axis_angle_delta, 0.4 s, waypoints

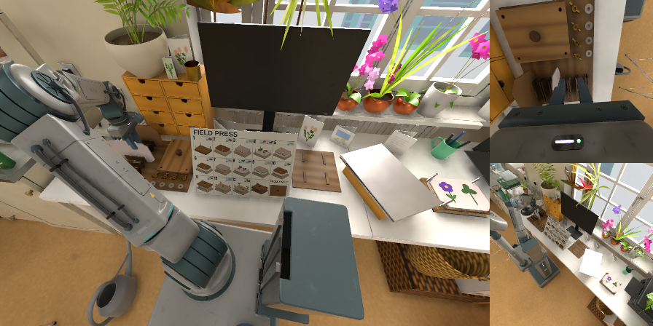R 462 -372 208, -1 1 -100, -5 100 1, 24. Base. Head -80 53. Camera -64 77 775, 10 -60 -80, -99 -17 0

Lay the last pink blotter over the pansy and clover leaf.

position: 10.9 -5.2 -1.7; rotation: -0.40 -0.58 0.71 0.8
base: 0.0 0.0 0.0
